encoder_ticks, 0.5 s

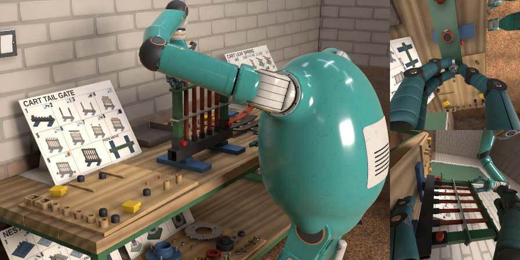R joints 69 81 -124 117 45 70 -10, 287 -174 961, 23 95 21, -23 -16 96, 126, tips 0 -75 146, 12 74 147, -12 74 147. L joints 105 53 -60 95 -73 108 -122, 434 118 1154, 0 0 -100, -98 20 0, 7, tips 0 13 145, 12 -11 146, -12 -10 146. Torso joints 481. Base. Camera -721 1568 1523, 58 -77 -28, -80 -60 -1
2838,2966,635,3374,2560,2847,1929,126,0,-75,146,12,74,147,-12,74,147,3245,2654,1365,3133,1221,3271,659,7,0,13,145,12,-11,146,-12,-10,146,481,0,0,2048

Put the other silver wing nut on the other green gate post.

2838,2966,635,3374,2560,2848,1929,126,0,-75,146,12,74,147,-12,74,147,3253,2659,1349,3135,1228,3260,656,22,0,19,146,12,-19,146,-12,-19,146,482,0,0,2048
